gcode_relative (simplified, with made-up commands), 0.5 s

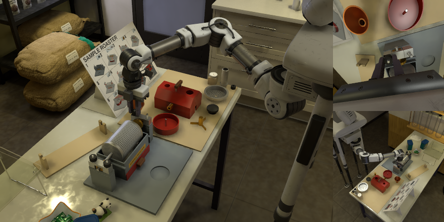R 737 206 144, 0 1 -100, -100 -8 0, 22. Base. Camera 73 991 947, 43 -66 -62, -84 -55 0

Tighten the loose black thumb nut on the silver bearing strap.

G91 G1 X-0.1 Y0.0 Z0.0 A-0.2 B-0.2 C-7.7 S37.7
